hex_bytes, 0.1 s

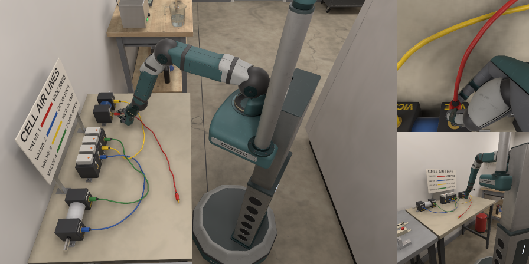R -415 1065 1046, -80 28 54, 8 93 -36, 7, tips 16 28 124, 16 54 126, 6 45 62. Base. Camera 1107, 1 75 66, 100 -1 0

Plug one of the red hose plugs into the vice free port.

7F2802810800800800FFF800800800800800800800800800800800800
